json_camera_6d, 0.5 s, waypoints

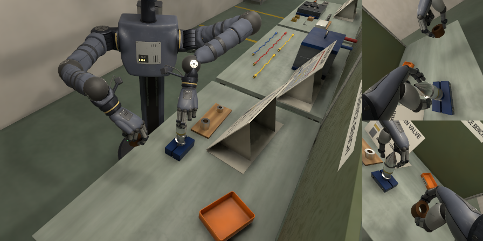R -164 64 871, -5 75 66, 95 23 -19, 34, tips 14 21 124, 23 70 125, 6 69 125, -10 43 56, -22 42 51. L 3 -1 1002, -5 75 66, 10 -66 75, 49, tips 15 -15 124, 23 -79 125, 7 -78 125, -10 -40 66, -21 -39 60. Base. Camera 838, 5 -75 -66
{"right": {"position": [-0.164, 0.064, 0.871], "rotation": [0.299, -0.620, 0.725, 0.953, 0.234, -0.193], "gripper": 0.034, "thumb": [0.014, 0.021, 0.124], "index": [0.023, 0.070, 0.125], "middle": [0.006, 0.069, 0.125], "ring": [-0.010, 0.043, 0.056], "little": [-0.022, 0.042, 0.051]}, "left": {"position": [0.003, -0.001, 1.002], "rotation": [-0.994, -0.104, 0.037, 0.097, -0.658, 0.746], "gripper": 0.049, "thumb": [0.015, -0.015, 0.124], "index": [0.023, -0.079, 0.125], "middle": [0.007, -0.078, 0.125], "ring": [-0.010, -0.040, 0.066], "little": [-0.021, -0.039, 0.060]}, "base": [0.000, 0.000, 0.000]}

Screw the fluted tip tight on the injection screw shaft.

{"right": {"position": [-0.164, 0.064, 0.871], "rotation": [0.299, -0.620, 0.725, 0.953, 0.234, -0.193], "gripper": 0.019, "thumb": [0.016, 0.051, 0.115], "index": [0.021, 0.054, 0.120], "middle": [0.006, 0.055, 0.119], "ring": [-0.010, 0.043, 0.055], "little": [-0.021, 0.041, 0.051]}, "left": {"position": [0.003, 0.000, 1.002], "rotation": [-0.565, 0.528, -0.634, -0.823, -0.408, 0.394], "gripper": 0.041, "thumb": [0.015, -0.020, 0.124], "index": [0.023, -0.074, 0.125], "middle": [0.007, -0.073, 0.125], "ring": [-0.010, -0.040, 0.066], "little": [-0.021, -0.039, 0.060]}, "base": [0.000, 0.000, 0.000]}
